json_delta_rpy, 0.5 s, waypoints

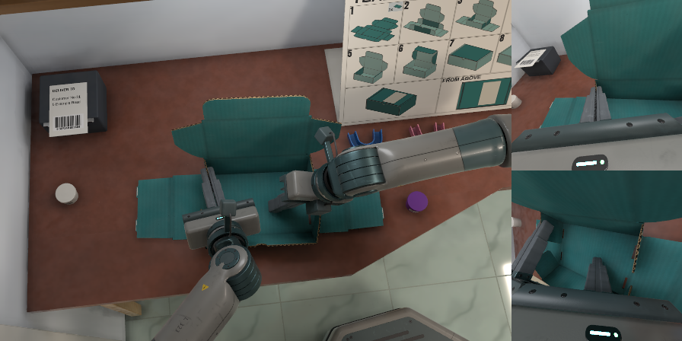R 524 258 16, 15 48 -87, -15 -86 -50, 0. L 607 374 59, 85 1 -53, -1 -100 -4, 2. Base. Camera 254 376 1072, 32 -9 -94, -26 -96 0

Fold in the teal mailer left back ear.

{"right": {"position": {"x": -1.1, "y": 0.0, "z": -9.2}, "rotation": {"roll": -0.5, "pitch": 0.4, "yaw": -0.1}}, "left": {"position": {"x": -12.2, "y": 2.2, "z": -11.1}, "rotation": {"roll": -2.2, "pitch": -8.6, "yaw": 0.0}, "grip": 0.00}, "base": {"forward": -0.1, "left": -0.1, "turn_left": 0.0}}
